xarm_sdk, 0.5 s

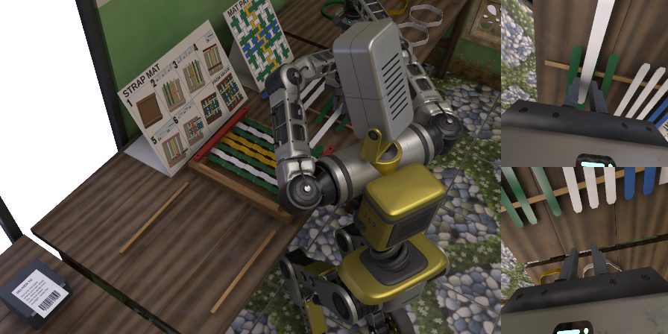R 618 -331 94, 0 0 -100, 88 47 0, 25. L 385 -145 58, -1 1 -100, 88 47 0, 18. Base. Camera -579 691 1206, 58 -30 -76, -47 -89 0
right.set_servo_cartesian([618.4, -330.5, 94.2, 180.0, -0.2, 118.1])
right.set_gripper_position(193)
left.set_servo_cartesian([385.4, -145.0, 58.3, -179.9, -0.6, 118.2])
left.set_gripper_position(142)
base.move(0.0, 0.0, 0.0)

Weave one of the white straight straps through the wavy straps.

right.set_servo_cartesian([618.4, -330.6, 94.2, 180.0, -0.2, 118.1])
left.set_servo_cartesian([377.6, -132.9, 58.4, -179.9, -0.6, 118.2])
left.set_gripper_position(108)
